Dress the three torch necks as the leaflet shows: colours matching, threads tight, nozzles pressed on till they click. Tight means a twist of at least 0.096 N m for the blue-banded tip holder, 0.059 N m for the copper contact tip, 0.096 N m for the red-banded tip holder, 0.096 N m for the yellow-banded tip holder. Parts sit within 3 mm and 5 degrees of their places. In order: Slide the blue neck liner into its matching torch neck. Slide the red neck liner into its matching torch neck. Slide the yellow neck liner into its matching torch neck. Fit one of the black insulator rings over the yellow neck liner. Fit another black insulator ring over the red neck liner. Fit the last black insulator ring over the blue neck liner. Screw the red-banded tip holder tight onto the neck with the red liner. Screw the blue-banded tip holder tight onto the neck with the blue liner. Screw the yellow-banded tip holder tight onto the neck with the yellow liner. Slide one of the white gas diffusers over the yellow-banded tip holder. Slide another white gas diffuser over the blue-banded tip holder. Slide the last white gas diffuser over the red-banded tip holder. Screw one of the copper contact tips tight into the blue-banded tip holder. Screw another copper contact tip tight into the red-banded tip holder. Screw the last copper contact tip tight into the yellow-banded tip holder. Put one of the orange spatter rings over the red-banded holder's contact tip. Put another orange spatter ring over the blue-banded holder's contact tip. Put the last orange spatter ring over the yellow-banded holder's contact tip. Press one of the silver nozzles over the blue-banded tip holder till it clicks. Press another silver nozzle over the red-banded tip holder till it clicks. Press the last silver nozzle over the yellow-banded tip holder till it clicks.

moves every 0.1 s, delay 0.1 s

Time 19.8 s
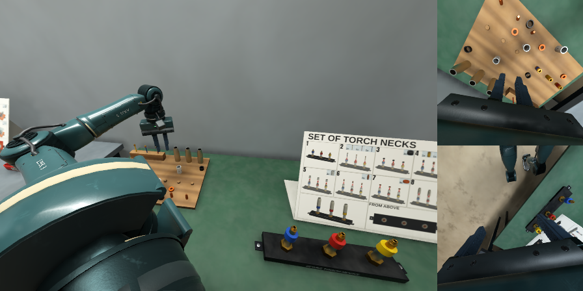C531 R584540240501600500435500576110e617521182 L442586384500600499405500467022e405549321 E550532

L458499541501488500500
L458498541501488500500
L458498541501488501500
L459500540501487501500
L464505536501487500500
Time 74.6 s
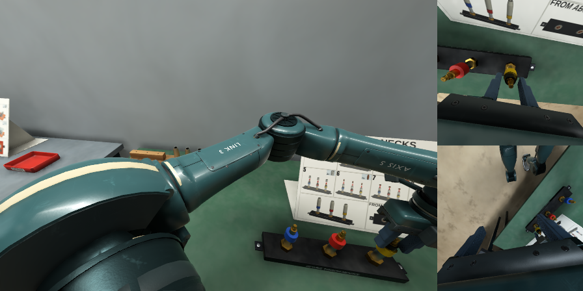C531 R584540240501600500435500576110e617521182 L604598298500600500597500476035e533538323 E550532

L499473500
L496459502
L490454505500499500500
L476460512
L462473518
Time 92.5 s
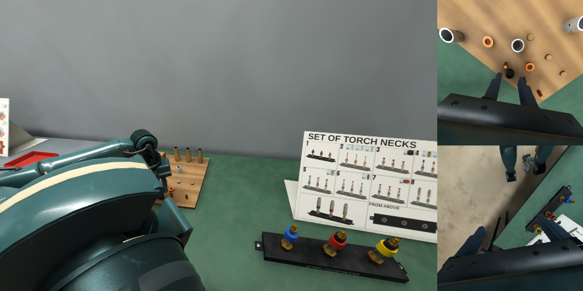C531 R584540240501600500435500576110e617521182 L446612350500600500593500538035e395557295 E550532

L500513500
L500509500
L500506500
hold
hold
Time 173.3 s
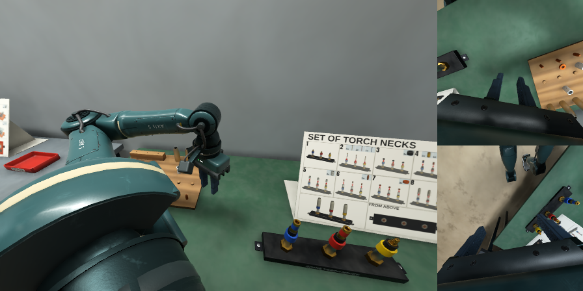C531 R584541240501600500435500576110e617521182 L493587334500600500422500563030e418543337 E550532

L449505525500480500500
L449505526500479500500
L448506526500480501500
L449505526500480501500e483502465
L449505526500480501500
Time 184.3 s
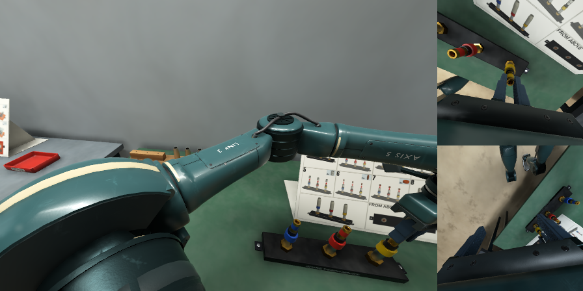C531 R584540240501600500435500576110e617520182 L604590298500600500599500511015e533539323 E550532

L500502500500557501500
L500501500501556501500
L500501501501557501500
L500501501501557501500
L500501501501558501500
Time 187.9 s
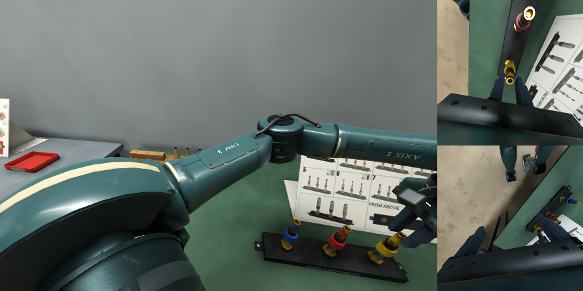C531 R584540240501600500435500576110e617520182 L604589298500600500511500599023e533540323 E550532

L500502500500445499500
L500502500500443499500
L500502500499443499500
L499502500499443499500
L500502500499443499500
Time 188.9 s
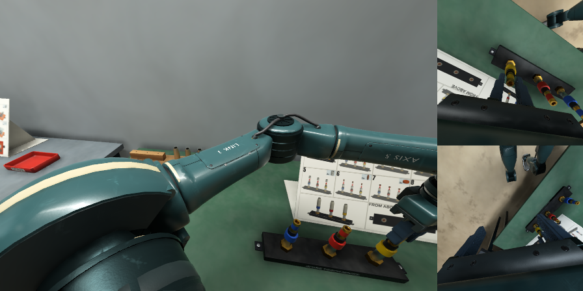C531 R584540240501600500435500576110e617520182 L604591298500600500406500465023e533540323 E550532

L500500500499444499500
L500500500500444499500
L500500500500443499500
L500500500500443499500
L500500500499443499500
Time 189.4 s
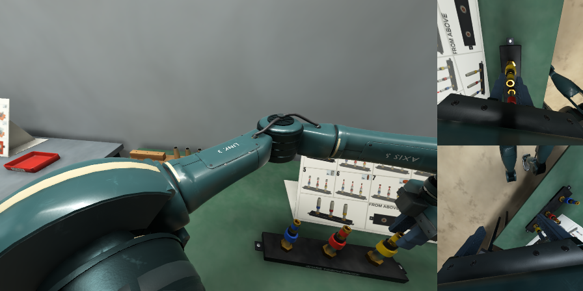C531 R584540240501600500435500576110e617520182 L604591298500600500471500404023e533539323 E550532

L500500500499443499500
L500500500500444499500
L500500500500444500500
L500500500500444499500
L500500500500443499500
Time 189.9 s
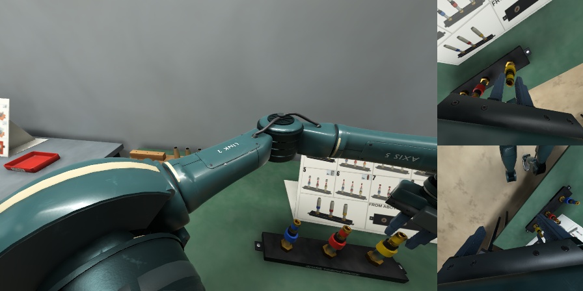C531 R584540240501600500435500576110e617520182 L604591298500600500566500425023e533539323 E550532

L500500500499444499500
L500500500499443499500
L500500500500443499500
L500500500500444500500
L500500500499443500500
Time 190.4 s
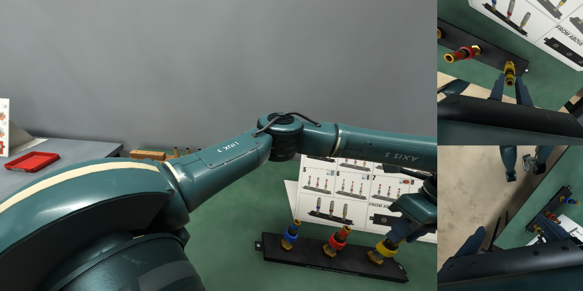C531 R584540240501600500435500576110e617520182 L604591298500600500596500528023e533539323 E550532

L500500500499447499500
L500500500500466499500
hold
L500500500
L500500500500500500484
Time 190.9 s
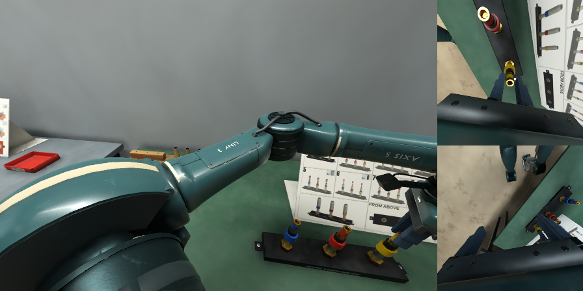C531 R584540240501600500435500576110e617520182 L604591298500600500563500578023e533538323 E550532

hold
hold
hold
hold
hold
L500500500500523500500
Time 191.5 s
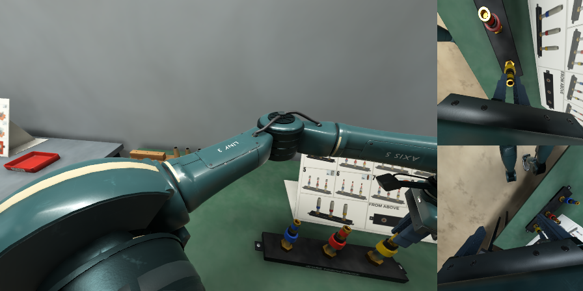C531 R584540240501600500435500576110e617520182 L604591298500600500563500578015e533538323 E550532

L500500500500546501500
L500500500501555501500
L500500501501556501500
L500500501501557501500
L500500501501557501500
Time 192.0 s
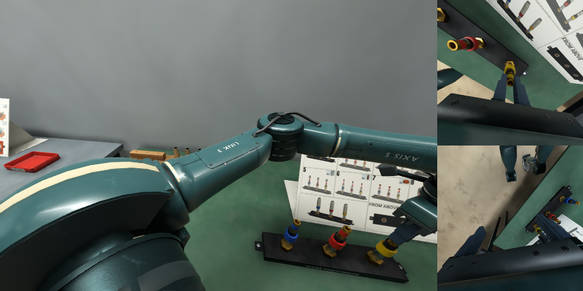C531 R584540240501600500435500576110e617520182 L604591298500600500598500518015e533539323 E550532

L500500501501557501500
L500500501501556501500
L500500501501557501500
L501500500501557501500
L501500500501557501500
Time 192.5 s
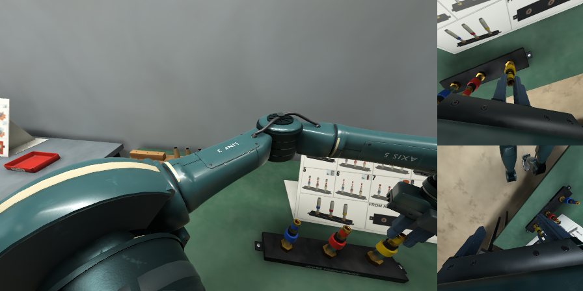C531 R584540240501600500435500576110e617520182 L604591298500600500566499425015e533539324 E550532

L501500500501556501500
L501500500501557501500
L501500500501557501500
L501500500501557501500
L501500500501557501500
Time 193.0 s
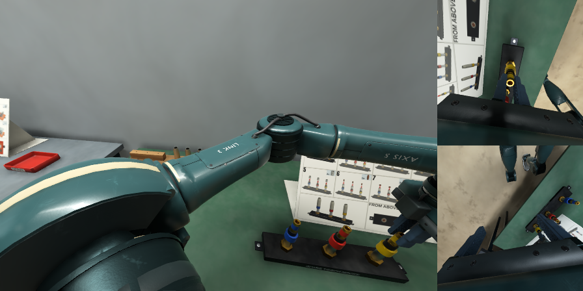C531 R584540240501600500435500576110e617520182 L604591298500600500461500408015e533540323 E550532

L501500500501557501500
L501500500500557501500
L501500500500557501500
L501500500500557500500
L501500500500556501500
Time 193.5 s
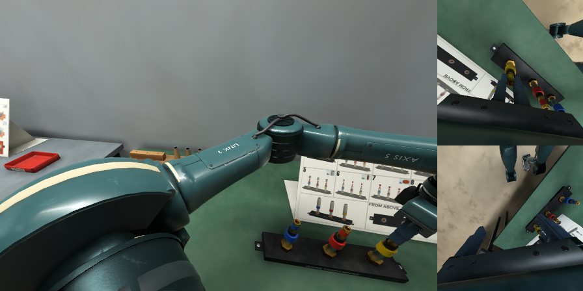C531 R584540240501600500435500576110e617520182 L604591299500600500403500476015e533540323 E550532

L500500500501556501500
L500500500501557501500
L500500500501557501500
L500500500501556501500
L500500500501557501500
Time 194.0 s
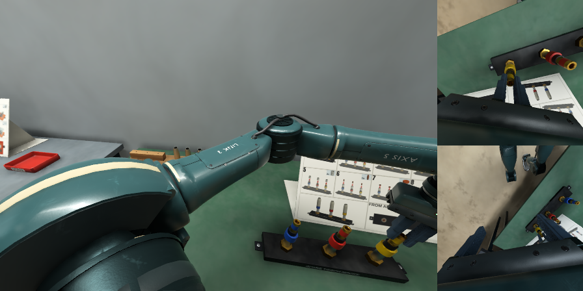C531 R584540240501600500435500576110e617520182 L604591298500600500429500570015e533540324 E550532

L500500500501557501500
L500500500501553501515
L500500500501534501508
L500500500501513501500
hold
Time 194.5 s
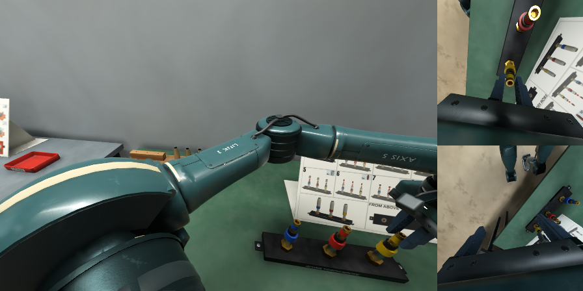C531 R584540240501600500435500576110e617520182 L604591298501600500510500599023e533540324 E550532

hold
hold
L500500500500477500500
L500499500500455499500
L500499500500444499500
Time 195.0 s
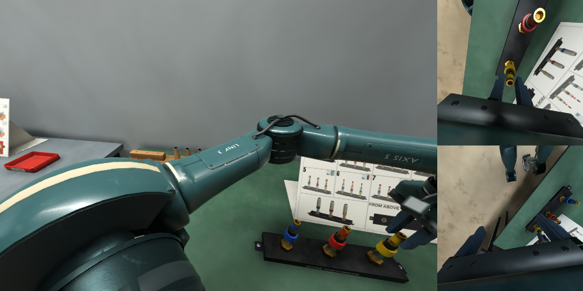C531 R584540240501600500435500576110e617520182 L604591298500600500491500600023e533540323 E550532

L500500500499443499500
L500500500499444499500
L500500500500443499500
L500500500500443499500
L500500500499443499500
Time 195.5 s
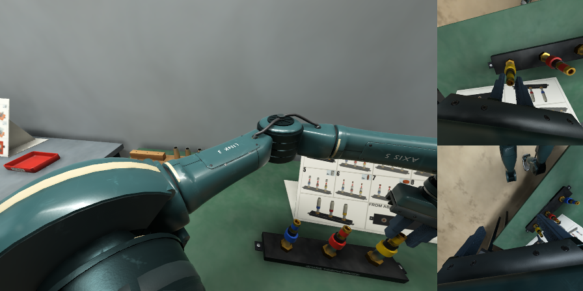C531 R584540240501600500435500576110e617520182 L604591298500600500410500545023e533540323 E550532

L500500500499444499500
L500500500500444499500
L500500500500443499500
L500500499500443499500
L500500500499443499500
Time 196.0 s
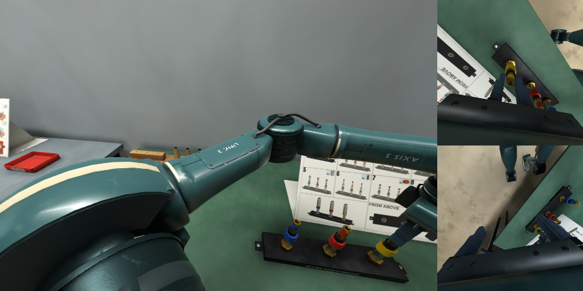C531 R584540240501600500435500576110e617520182 L604591299500600500415500447023e533539323 E550532

L500500500499443499500
L500500500500444499500
L500500500500444499500
L500500500500443499500
L499500500500443499500
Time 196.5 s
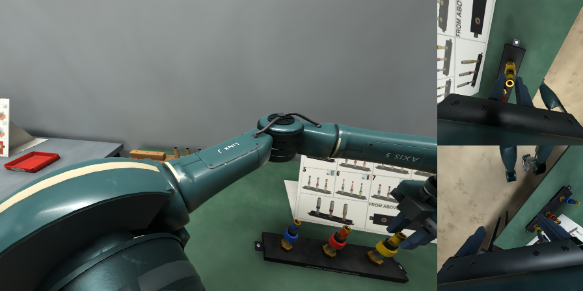C531 R584540240501600500435500576110e617520182 L604591298500600500501500400023e533539323 E550532

L500500500500443499500
L500500500499444499500
L500500500499444499500
L500500501500443500500
L500500500500443500500
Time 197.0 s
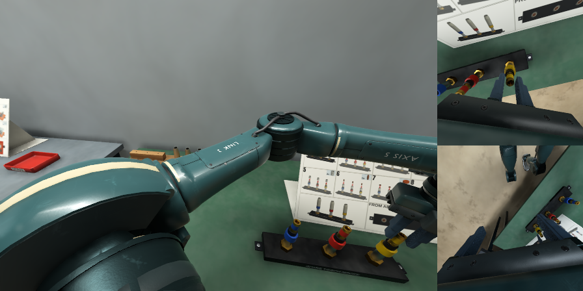C531 R584540240501600500435500576110e617520182 L604591298500600500586500449023e533539323 E550532

L500500500500444499500e500502500
L500500500500444499500
L500500500499443499500
L500500500499444499500
L499500500500447499500
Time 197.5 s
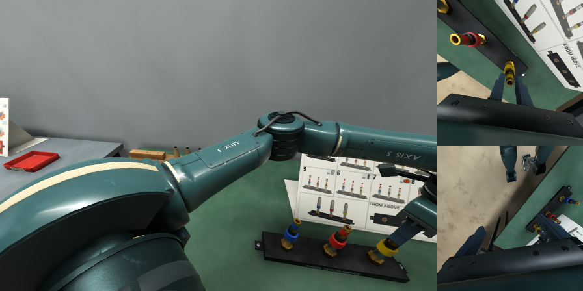C531 R584540240501600500435500576110e617520182 L604590298500600500588500547023e533538323 E550532

L500500500500466500500
L500500500500487500500
hold
L500500500500500500484
hold
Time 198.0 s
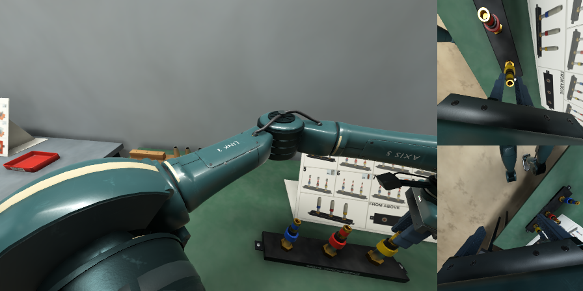C531 R584540240501600500435500576110e617520182 L604590298500600500563500578023e533538323 E550532

hold
hold
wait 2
L500500500500523500500
L500500500500545500500
L500500500500555501500
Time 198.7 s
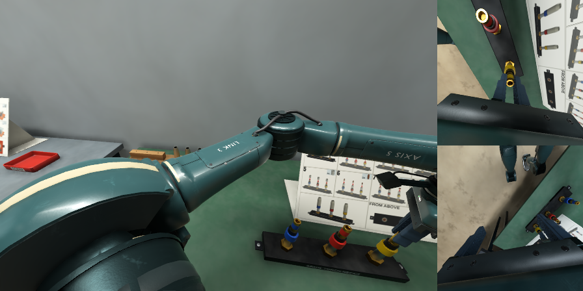C531 R584540240501600500435500576110e617520182 L604590298500600500571500570015e533538323 E550532

L500500500501556501500
L500500500501557501500
L500500500500557501500
L500500500500557501500
L500500500501557501500
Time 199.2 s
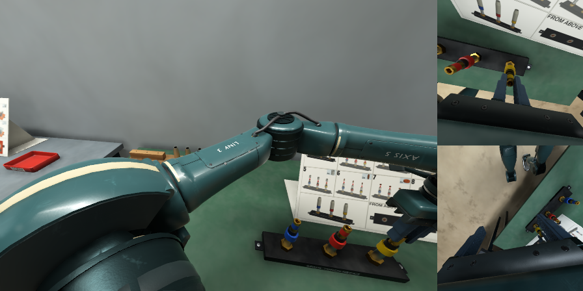C531 R584540240501600500435500576110e617520182 L604590298500600500597500477015e533539323 E550532

L500500500501557501500
L500500500501557501500
L500500500501557501500
L500500500501556501500
L500500500501557501500
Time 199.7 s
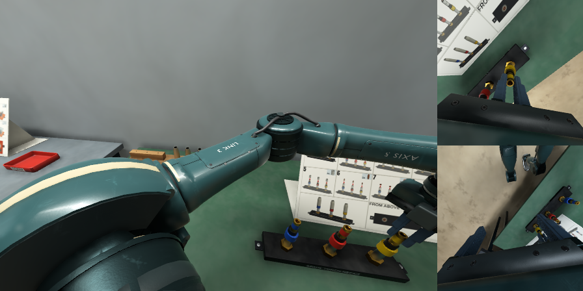C531 R584540240501600500435500576110e617520182 L604590298500600500531499405015e533539323 E550532

L500500500501557501500
L500500500501557501500
L500500500501557501500
L500500500501556501500
L500500501501556501500
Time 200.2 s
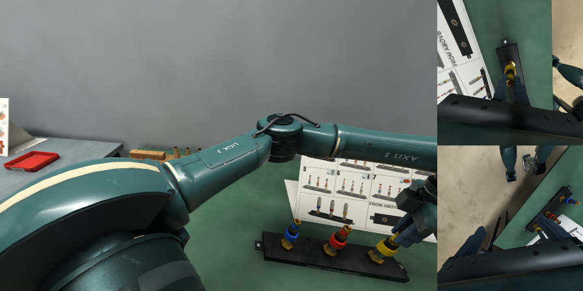C531 R584540240501600500435500576110e617520182 L604590298500600499435500424015e533539323 E550532

L500500501501556501500
L500500501501557501500
L500500501501556501500
L500500501501557501500
L500500501501556501500
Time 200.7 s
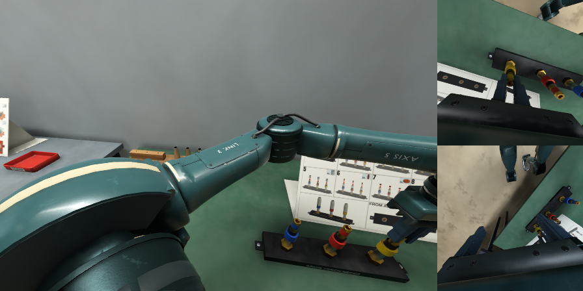C531 R584540240501600500435500576110e617520182 L604590298500600500403500526015e533540324 E550532

L500500501501556501500
L500500501501556501500
L500500501501557501500
L501500500501557501500
L501500500501553501514
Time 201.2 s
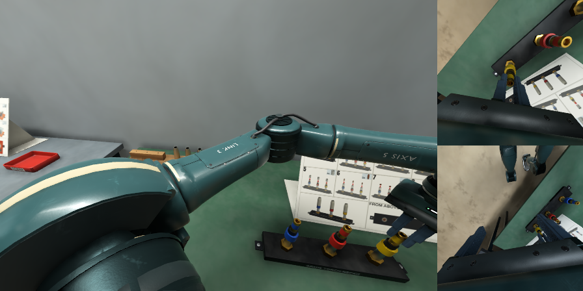C531 R584540240501600500435500576110e617520182 L604590298501600499462501592015e532540324 E550532

L501500500501534501508
hold
L500500500501502500500
L499500500
hold
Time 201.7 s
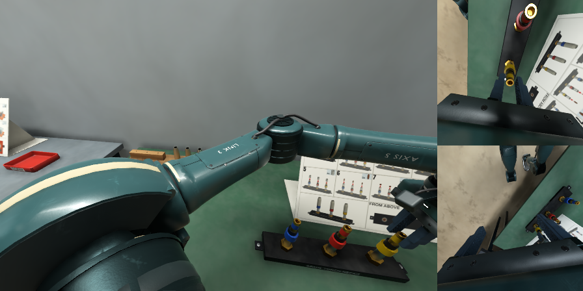C531 R584540240501600500435500576110e617520182 L604590299500600500512500599023e533540323 E550532

hold
hold
L500500500500478500500
L500500500500455499500
L500500500499445499500
